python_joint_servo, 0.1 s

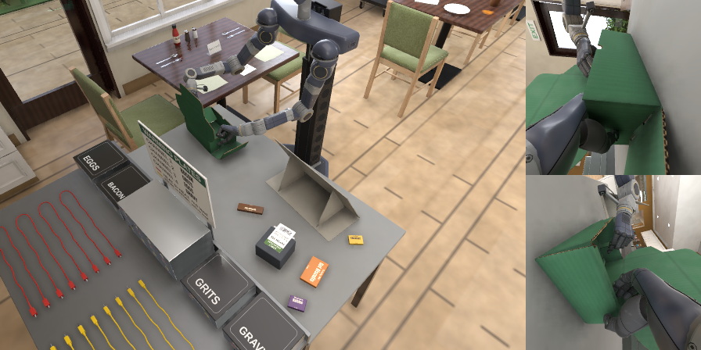R joints 49 43 -53 67 91 -69 -114, 596 -202 848, 59 24 -77, -10 97 23, 38, tips 12 24 123, 21 78 125, 4 78 124, -12 82 122, -27 83 110. L joints -55 17 56 86 45 -49 -115, 572 16 820, 77 -8 -63, -13 95 -28, 0, tips 10 -40 123, 17 -50 125, 6 -46 63, -10 -43 55, -22 -42 51. Torso joints 552. Base. Camera 1173 1199 2035, -40 -53 -75, -80 60 0
right.servo_j([0.847, 0.757, -0.929, 1.166, 1.580, -1.204, -1.992])
right.gripper.move(0.038)
right.move_thumb(0.012, 0.024, 0.123)
right.move_index(0.021, 0.078, 0.125)
right.move_middle(0.004, 0.078, 0.124)
right.move_ring(-0.012, 0.082, 0.122)
right.move_little(-0.027, 0.083, 0.110)
left.servo_j([-0.963, 0.294, 0.976, 1.498, 0.783, -0.864, -2.002])
left.gripper.move(0.000)
left.move_thumb(0.010, -0.040, 0.123)
left.move_index(0.017, -0.050, 0.125)
left.move_middle(0.006, -0.046, 0.063)
left.move_ring(-0.010, -0.043, 0.055)
left.move_little(-0.022, -0.042, 0.051)
torso.move(0.552)
base.move(0.000, 0.000, 0.000)

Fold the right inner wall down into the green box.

right.servo_j([0.843, 0.755, -0.931, 1.165, 1.581, -1.203, -1.992])
right.gripper.move(0.023)
right.move_thumb(0.016, 0.026, 0.123)
right.move_index(0.021, 0.074, 0.125)
right.move_middle(0.004, 0.075, 0.125)
right.move_ring(-0.012, 0.074, 0.122)
right.move_little(-0.027, 0.076, 0.109)
left.servo_j([-0.961, 0.287, 0.976, 1.466, 0.804, -0.846, -2.041])
left.move_thumb(0.019, -0.072, 0.107)
left.move_index(0.024, -0.018, 0.105)
left.move_middle(0.007, -0.044, 0.063)
left.move_little(-0.021, -0.041, 0.052)
